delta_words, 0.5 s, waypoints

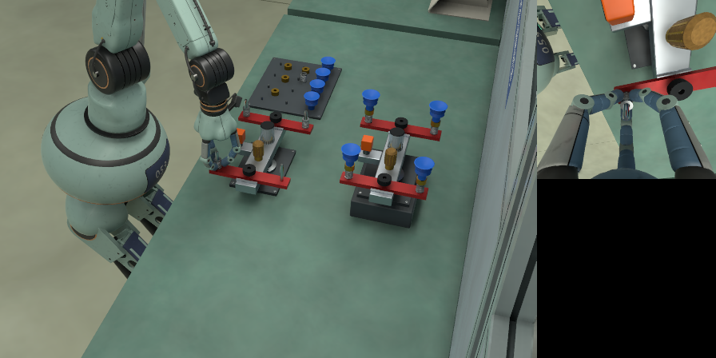R -127 1136 1342, 0 100 0, 50 0 -87, 12, tips 0 -13 146, 12 6 146, -14 8 145. Base. Camera 1230, -1 66 75, 100 1 0

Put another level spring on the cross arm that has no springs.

R right 5 up 41 away 6 tipaway 0 open 23t500489500i510506500m491505500
